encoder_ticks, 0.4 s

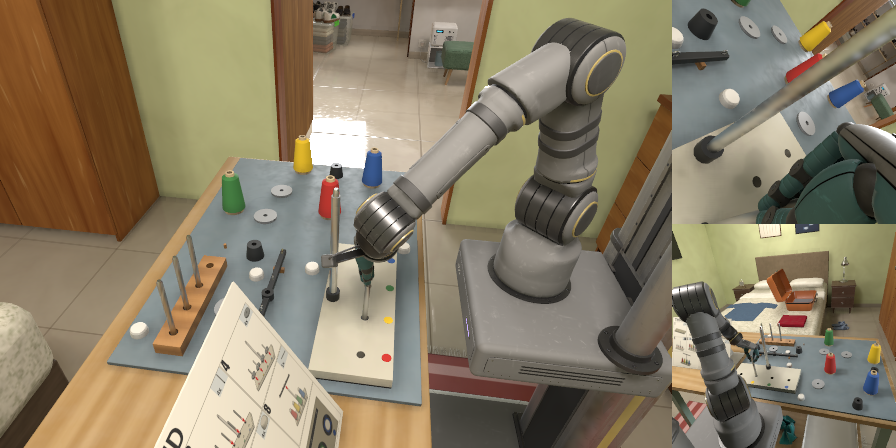R joints -45 12 -12 119 -31 70 125, 364 92 135, -9 0 -100, 22 -98 -2, 0, tips 12 29 105, 17 37 104, 3 46 105. Torso joints 530. Base. Camera 357 664 662, 9 -80 -59, -99 -13 3
1535,2188,1912,3405,1692,2845,3476,0,12,29,105,17,37,104,3,46,105,530,0,0,2048

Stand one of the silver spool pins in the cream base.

1535,2191,1912,3407,1691,2840,3479,4,13,27,105,17,40,105,2,49,106,530,0,0,2048
